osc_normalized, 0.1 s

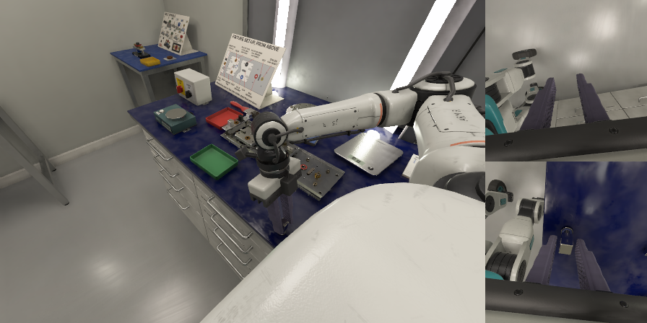R 254 -315 46, -30 -1 -95, 3 -100 0, 31. L 351 238 204, 0 0 -100, 100 -3 0, 35. Base. Head -43 43. Camera 131 -57 512, 53 -50 -68, -68 -73 0

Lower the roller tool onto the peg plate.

[0.000, 0.000, 0.000, 0.000, 0.000, 0.000, 0.59, 0.000, 0.000, 0.000, 0.000, 0.000, 0.000, 0.45, 0.000, 0.000, 0.000, 0.000, 0.000]
